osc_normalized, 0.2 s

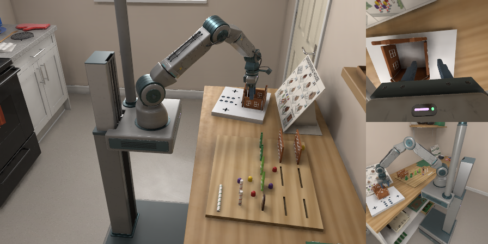R 541 359 112, 10 -2 -99, -23 -97 0, 52. Base. Camera 359 -1272 984, -10 83 -55, 99 11 -1

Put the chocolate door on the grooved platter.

[-0.040, -0.112, 0.147, -0.010, -0.009, -0.012, 0.05, 0.000, 0.000, 0.000]
